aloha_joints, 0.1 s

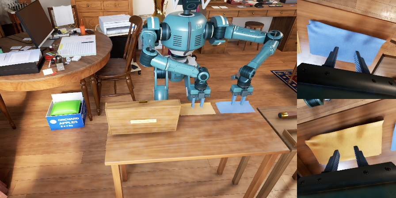R joints 85 10 -104 90 -95 75 -97, 417 22 794, 0 0 -100, 1 100 0, 40. L joints 92 57 -114 110 -96 69 -128, 417 266 796, 0 0 -100, 2 100 0, 43. Torso joints 337. Base. Camera 1341 -342 1529, -81 7 -59, 8 100 0
[1.613, 0.997, -1.981, 1.914, -1.679, 1.209, -2.231, 0.39, 1.485, 0.169, -1.815, 1.578, -1.658, 1.317, -1.701, 0.37, 0.337, 0.000, 0.000, 0.000]

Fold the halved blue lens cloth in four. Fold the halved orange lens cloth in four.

[1.609, 0.995, -1.982, 1.911, -1.681, 1.206, -2.227, 0.37, 1.483, 0.169, -1.816, 1.579, -1.661, 1.314, -1.699, 0.37, 0.337, 0.000, 0.000, 0.000]
